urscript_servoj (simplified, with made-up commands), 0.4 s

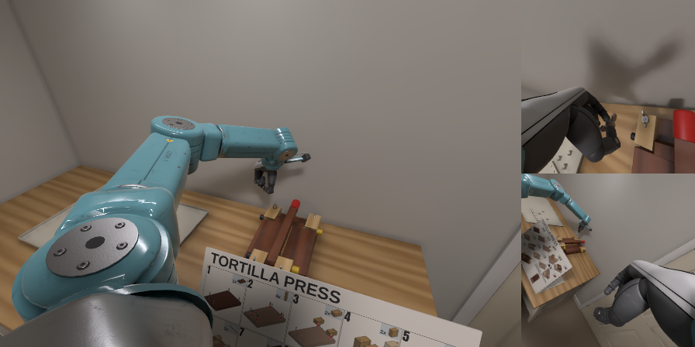R joints 110 33 -38 79 100 -115 -1, 419 -200 584, 0 0 -100, 50 87 0, 17, tips 15 24 124, 15 69 125, 7 44 74. L joints 91 73 -103 72 61 -79 94, 427 645 145, -8 -8 -99, -1 -100 8, 3, tips 18 -33 107, 18 -59 108, 7 -43 68. Torso joints 394. Base. Head 60 31. Camera 86 78 614, 43 74 -52, 87 -50 0
right: servoj([1.9270, 0.5798, -0.6606, 1.3783, 1.7470, -2.0057, -0.0187])
right: rq_move(210)
right: set_thumb([0.015, 0.024, 0.124])
right: set_index([0.015, 0.069, 0.125])
right: set_middle([0.007, 0.044, 0.074])
left: servoj([1.5817, 1.2732, -1.7986, 1.2522, 1.0694, -1.3857, 1.6373])
left: rq_move(246)
left: set_thumb([0.018, -0.033, 0.107])
left: set_index([0.018, -0.059, 0.108])
left: set_middle([0.007, -0.043, 0.068])
set_torso([0.394])
set_base([0.000, 0.000, 0.0000])
set_head([1.0482, 0.5446])

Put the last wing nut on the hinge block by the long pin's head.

right: servoj([1.9271, 0.5798, -0.6606, 1.3767, 1.7466, -2.0061, -0.0201])
right: rq_move(209)
right: set_index([0.015, 0.070, 0.125])
left: servoj([1.5643, 1.2608, -1.7930, 1.2837, 1.0400, -1.3676, 1.7185])
left: rq_move(251)
left: set_thumb([0.018, -0.033, 0.105])
left: set_index([0.018, -0.056, 0.107])
set_base([0.000, 0.000, -0.0001])
